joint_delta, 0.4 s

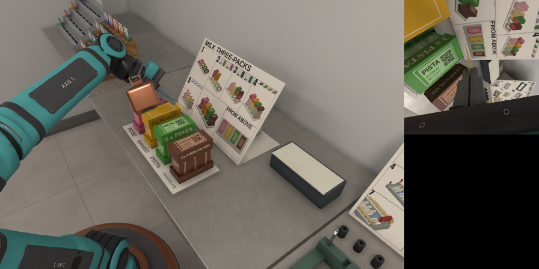R joints -43 -32 123 -46 75 147, 402 107 216, 65 -34 -68, 73 2 69, 0. Base. Camera 80 -555 694, 42 64 -64, 84 -54 0

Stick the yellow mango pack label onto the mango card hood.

R401544485499551584499 B500500500
